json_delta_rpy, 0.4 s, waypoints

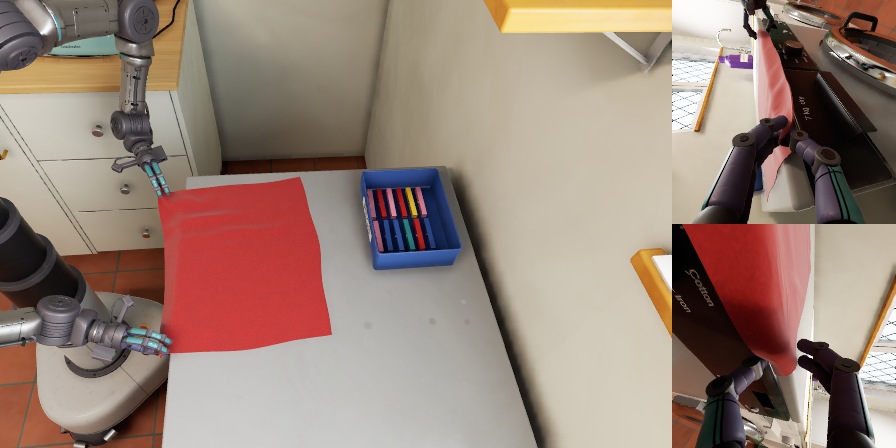R 422 56 -1, 84 48 -26, 23 13 96, 21, tips 0 -16 96, 8 16 97, -8 16 97. L 166 268 7, 91 -33 -26, -24 9 -97, 0, tips 0 4 97, 8 -2 98, -8 -3 99. Camera 786 -18 776, -32 48 -81, 78 62 6

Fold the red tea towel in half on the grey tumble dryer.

{"right": {"position": {"x": -6.4, "y": -6.0, "z": 7.0}, "grip": 0.07, "thumb": {"thumb_x": 0.0, "thumb_y": 8.0, "thumb_z": 0.0}, "index": {"index_x": 0.0, "index_y": -7.8, "index_z": 0.0}, "middle": {"middle_x": 0.0, "middle_y": -7.8, "middle_z": 0.0}}, "left": {"thumb": {"thumb_x": 0.0, "thumb_y": -20.1, "thumb_z": -12.6}, "index": {"index_x": 0.0, "index_y": 16.4, "index_z": -9.7}, "middle": {"middle_x": 0.0, "middle_y": 17.9, "middle_z": -9.8}}}
